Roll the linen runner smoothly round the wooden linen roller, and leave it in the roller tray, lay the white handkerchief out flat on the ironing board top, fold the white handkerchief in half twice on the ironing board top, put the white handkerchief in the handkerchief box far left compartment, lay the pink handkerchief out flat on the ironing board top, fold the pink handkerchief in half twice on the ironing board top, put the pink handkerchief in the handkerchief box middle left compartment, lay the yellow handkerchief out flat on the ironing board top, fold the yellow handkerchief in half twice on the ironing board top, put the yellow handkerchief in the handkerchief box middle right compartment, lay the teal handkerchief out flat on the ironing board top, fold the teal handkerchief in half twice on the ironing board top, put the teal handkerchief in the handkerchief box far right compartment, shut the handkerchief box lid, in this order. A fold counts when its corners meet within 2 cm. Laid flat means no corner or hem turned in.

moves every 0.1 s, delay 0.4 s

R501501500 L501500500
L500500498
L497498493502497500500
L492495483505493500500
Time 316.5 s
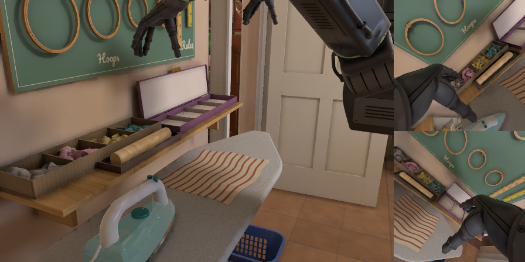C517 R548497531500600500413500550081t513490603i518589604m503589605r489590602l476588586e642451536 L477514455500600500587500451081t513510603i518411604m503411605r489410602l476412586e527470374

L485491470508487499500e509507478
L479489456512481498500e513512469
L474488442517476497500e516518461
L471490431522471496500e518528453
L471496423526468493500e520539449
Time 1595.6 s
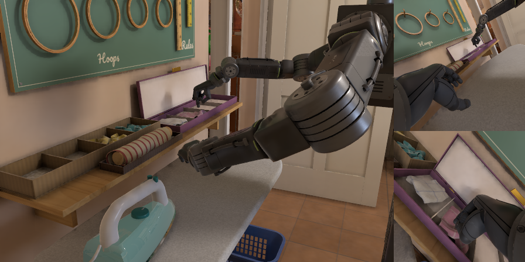C517 R499579596484599504405484527000t518537568i514540605m505537563r492533556l481532551e604540587 L500588462504584555542548423040t512487605i518435606m503434606r489434602l477432592e546528370

hold
hold
hold
hold
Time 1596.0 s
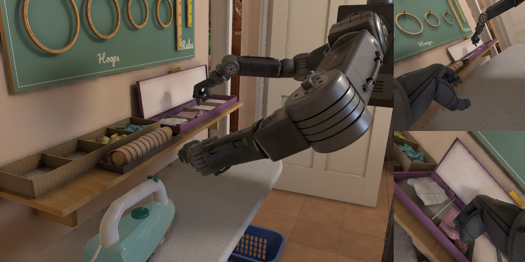C517 R500577595484599504405484527000t518537568i514540605m505537563r492533556l481532551e604540588 L500588462504584555542548423040t512487605i518435606m503434606r489434602l477432592e546528370

R505504512
R508508523500499500500
R511512530
R511514529
R509514524
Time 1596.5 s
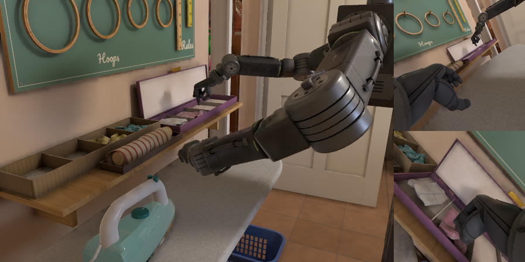C517 R500576595485599504405484527000t518537568i514540605m505537563r492533556l481532551e604540588 L500589462504584555542548423040t512487605i518435606m503434606r489434602l477432592e546528370

R506514518
R503514512
R501515508
R500516504
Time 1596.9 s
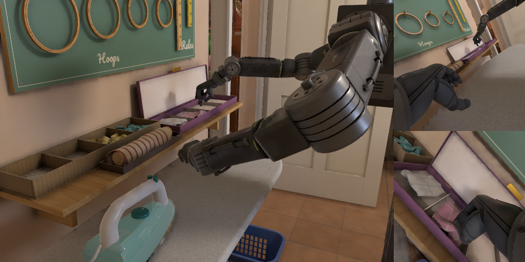C517 R503580603485599504405484526000t518537568i514540605m505537563r492533556l481532551e606539589 L500588462504584555542548423040t512487605i518435606m503434606r489434602l477432592e546528370

R500516502
R499515501
R498513501
R498511501
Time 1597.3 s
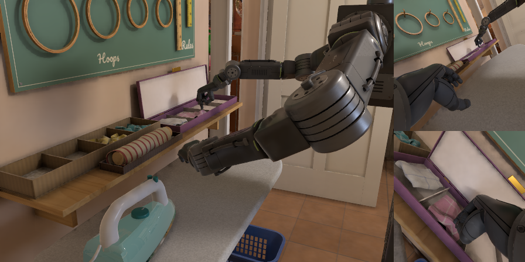C517 R503584607485599504405484527000t518537568i514540605m505537563r492533556l481532551e606540588 L500588462504584555542548423040t512487605i518435606m503434606r489434602l477432592e546528370

R499509502
R499507501
R499505501
R500501500
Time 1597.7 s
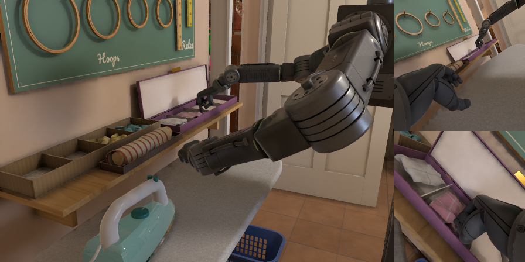C517 R503588608485599504405484527000t518537568i514540605m505537563r492533556l481532551e605542587 L500588462504584555542548423040t512487605i518435606m503434606r489434602l477432592e546528370

R500497500
R501492500
R501487500i500501500e501492505
R502483498
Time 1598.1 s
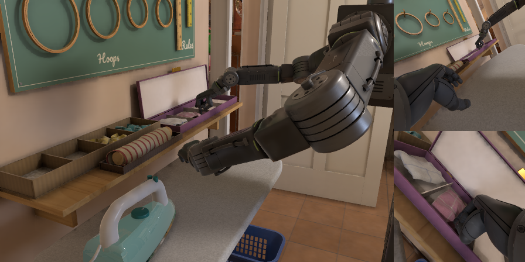C517 R502590608485599504405484527000t518537568i515540604m505537563r492533556l481532551e604542586 L500588462504584555542548423040t512487605i518435606m503434606r489434602l477432592e546528370

R503481495
R506479490
R508476485i500501501
R510473479
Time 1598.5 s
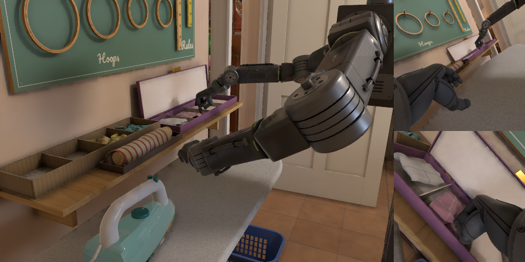C517 R502588608485599504405484527000t518537568i515539604m505537563r492533556l481532551e604542587 L500588462504584555542548423040t512487605i518435606m503434606r489434602l477432592e546528370

R512471474
R514468470i500501500
R515466469
R512473476
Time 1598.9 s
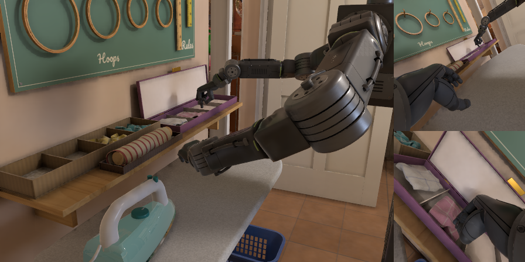C517 R503581605484599504405484527000t518537568i515539604m505537563r492533556l481532551e606539589 L500589462504584555542548423040t512487605i518435606m503434606r489434602l477432592e546528370

R508483485i500499500
hold
Ri500499500
Ri500501500
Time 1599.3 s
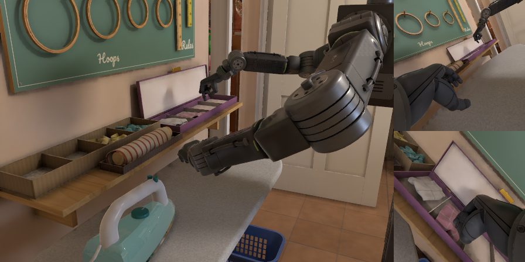C517 R507571596484599504405484527000t518537568i515540604m505537563r492533556l481532551e611538591 L500588462504584555542548423040t512487605i518435606m503434606r489434602l477432592e546528370

hold
R502501500
Rt500501506i499509502m500500503
Rt498494523i498524504m499504518r500499511l501499504
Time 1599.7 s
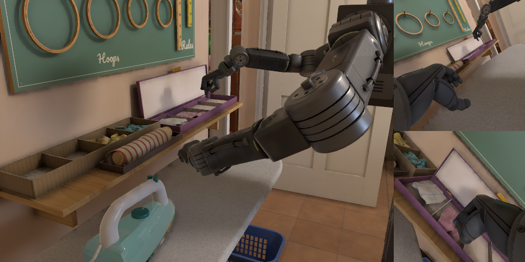C517 R508568594484599504405484527000t518537568i515539604m505537563r492533556l481532551e612537592 L500588462504584555542548423040t512487605i518435606m503434606r489434602l477432592e546528370

Rt496474536i498539503m498523537r499507531l500501522
Rt496459530i502540500m499544537r498537545l498521538
Rt497459514i503530497m500544524r498552535l494551532
Ri503517496m499533507r499545515l495553514
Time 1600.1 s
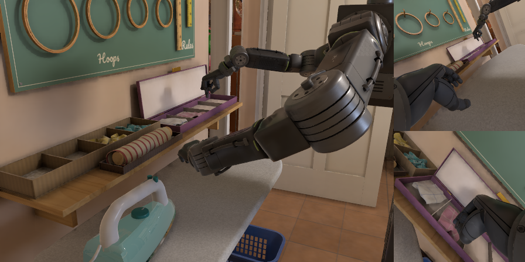C517 R508569594485599504405484527000t518537571i515541605m505537565r492533556l481532551e612537592 L500588462504584555542548423040t512487605i518435606m503434606r489434602l477432592e546528370

Rt499488498i502509498m500516500r500524501l498533498
Rr500512498l500512495
Rl500506497
R502500499499500500500t500502501i500499501m500498500r500501499l500502499 L499499501m500501500l500501500
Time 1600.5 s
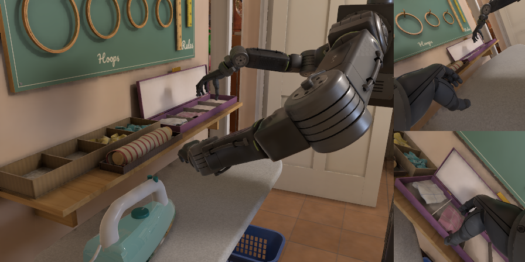C517 R508569594485599504405484527072t513497605i516583606m504579606r490572604l478565593e612537592 L500588462504584555542548423040t512487605i518435606m503434606r489434602l477432592e546528370

R504498497494500501500t500508502i500495502m500497500 L490491509497498499500e488493505
R507497494489500502500t500505501i500495501r500498500l500498501 L479482517493496497500t500499500i500501500r500501500e476484510
R509498491485500503500t500502500i501500500m500499500r500496500l500498501 L472475522490495497500e469479514
R510499489483501503500t500497499i500502499r500497500 L468471524489494497500i500502500m500501500e469480516
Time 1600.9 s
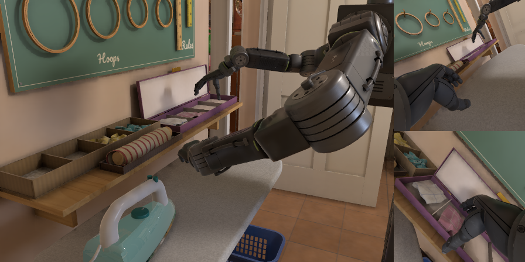C517 R508569594485599504405484527081t513490603i517589604m503589605r490590602l476587586e612537592 L500588462504584555542548423040t512487605i518435606m503434606r489434602l477432592e546528370

R510500487482501504500t500501500i500497500m500495500r500495500l500499501 L466471523489493497500r500501500l500501500
R510500486482501504500i500494500r500496500l500498501 L464471523489492497500t500499500m500501500l500499500
R510500485481501504500i500494500m500495500r500495500 L463474524488492497500m500501500r500501500l500501500
R509501485481501504500t500503500i500496500m500495500r500495500l500496502 L462476525488492497500t500499500i500501500m500501500l500499500
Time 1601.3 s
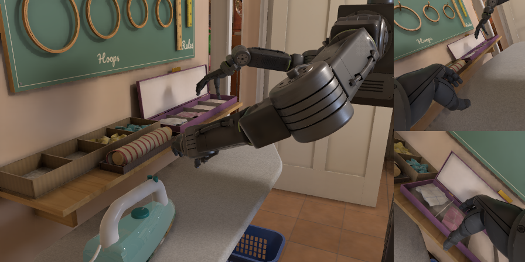C517 R510568592483598493405485528079t512494604i518585605m504587605r490586602l476585587e614537593 L494584467505587549546542421038t512486605i518435606m503435605r489435602l477433592e540525372

R509501484480501504500t500508500i500496500m500495500r500495500l500496502 L461480526487491497500t500499500r500501500l500502500
R508501483480500504500t500508499i500496500m500495500r500495500l500496502 L461483527488491497500r500501500
R508501483480500504500t500502499i500499500m500499500l500496501 L461487527490491499500
R508501482480500505500t500503500i500495500m500496500r500496500l500496501e512507499 L461490526493491501500
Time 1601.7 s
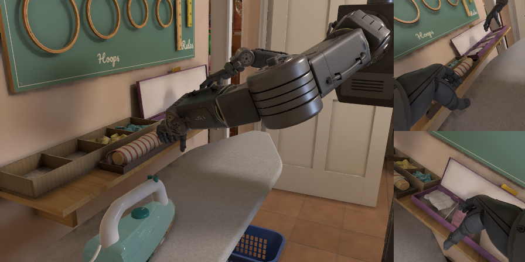C517 R512568587479594475406487532073t512495604i518579605m504581605r490580602l477581589e618539593 L483576474506592539552530420036t513485605i518436606m503436605r489436602l477433592e532523378

R507503482479500505500t500503500i500497500l500499500e512508498 L462492525496491503500
R506505480479499506500t500506500i500498500m500499500r500497500l500498500 L463491524498490505500
R505507480478499506500t500500499i500499500m500499500r500499500 L464492524499490505500
R505508479478499506500t500501500r500497500l500497500 L465494523499490505500
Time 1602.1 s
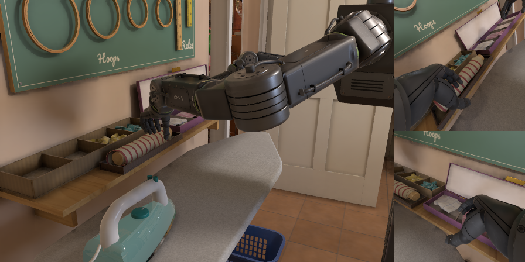C517 R514568581475586456407491535061t513503604i518576605m504577605r490575602l477576591e622541593 L471571482506596528560519422035t513485605i518437606m503437605r489437602l477435592e524527388

R504509478478499506500t500506500i500495500m500497500l500498500 L465496524499490505500
R504509477479500506500t500504500i500497500m500497500r500497500l500497500 L465497524499490505500
R503510477479500506500t500504500i500496500m500495500r500497500 L465498525499490506500
R503511477479500505500t500501500i500499500m500499500r500497500l500497500 L465498525498490506500
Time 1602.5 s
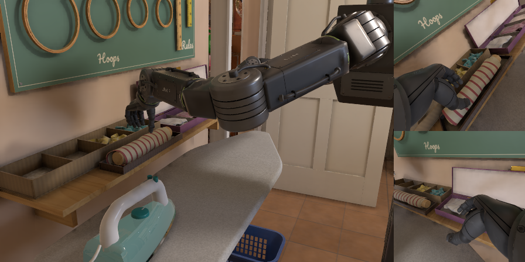C517 R516568575470573438407493536055t513506604i517573605m504574605r490572602l477573591e625544592 L459568490500597525567519428035t513485605i518437606m503437605r489437602l477435592e518530399

R502512478479499505500t500507500i500496500m500499500r500497500 L467499524498490506500
R502514477479499506500t500503500m500497500r500497500l500497500 L468499523499490505500
R501514477480499506500t500503500i500496500m500495500 L470502521499491505500e492497539
R501514476481499506500t500501500i500497500m500495500r500497500l500497500 L471504519499493505500
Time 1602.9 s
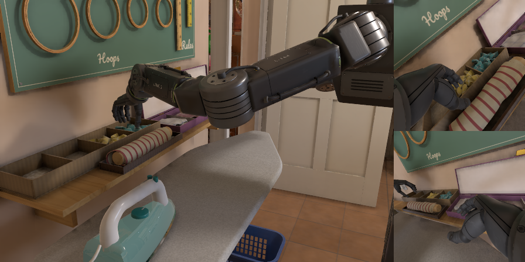C517 R516570567467555424407495537046t513511604i517569605m504570605r490568602l477570591e627550589 L448567497493597523573521435035t513485605i518437606m503437605r489437602l477435592e514532410

R500514476483499505500t500502500i500497500m500495500 L473510517498494505500
R500514476484499505500t500505500i500497500m500499500r500496500l500496500 L474516515498495505500
R498514477484499505500t500499500i500499500m500499500r500499500l500498500 L476522514498496505500
R497514478484499505500t500501500i500499500m500499500r500498500l500498500 L479526514498496505500
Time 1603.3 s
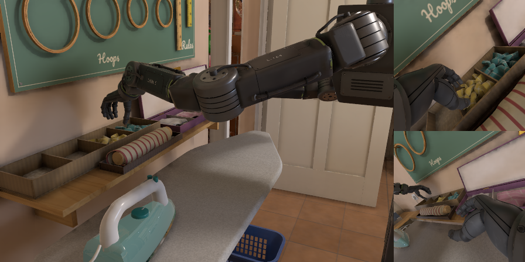C517 R517574560465535413407498537039t513514604i517565605m504567605r490565602l477567591e628558582 L437567504486597520578524442035t513485605i518437606m503437605r489437602l477435592e511532423

R497511482487499504500t500508498i500495499m500496499 L484522511498497505500
R499507488492500503500t500502500i500499500m500497500
Rt500506500i500496500m500498500 L497509502
Rt500497501i500502500
